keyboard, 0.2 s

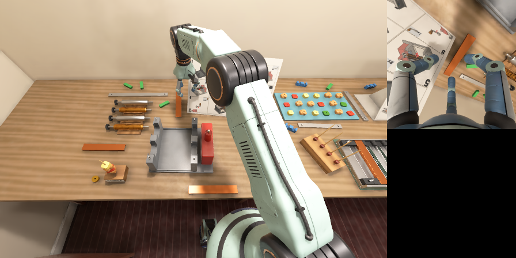R -40 557 587, 0 100 -1, -100 0 -1, 58, tips 0 -37 147, 32 18 147, -32 19 146. Base. Head 0 57. Camera 696, 0 84 54, 100 0 0

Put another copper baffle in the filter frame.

B 8 26 0.0
